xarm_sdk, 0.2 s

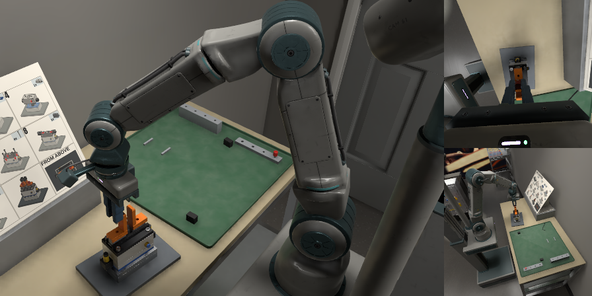R 428 198 195, 0 0 -100, 99 -16 0, 12. Base. Camera -101 662 922, 41 -67 -62, -81 -58 8
arm.set_servo_cartesian([428.0, 197.8, 194.7, -180.0, 0.0, 81.1])
arm.set_gripper_position(94)
base.move(0.0, 0.0, 0.0)

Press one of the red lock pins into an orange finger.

arm.set_servo_cartesian([428.0, 197.9, 179.5, -180.0, 0.0, 81.1])
arm.set_gripper_position(3)
base.move(0.0, 0.1, 0.0)
